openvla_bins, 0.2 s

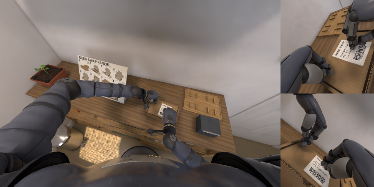R 166 126 673, 11 1 99, 14 -99 -1, 0, tips 14 49 121, 22 51 125, 4 48 124, -12 51 122, -27 53 110. L 103 68 725, 17 57 80, -90 43 -11, 0, tips 13 -57 118, 21 -44 122, 4 -52 126, -13 -51 121, -28 -53 109. Base. Head 0 56. Camera 1548, 0 -56 -83

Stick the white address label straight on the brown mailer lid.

131 121 136 112 122 122 0 127 126 130 129 129 129 128 129 129 128 128 128 128 128 128 125 128 130 128 128 128 0 128 128 128 128 128 128 128 128 128 128 128 128 128 128 128 128 128 128 128 128
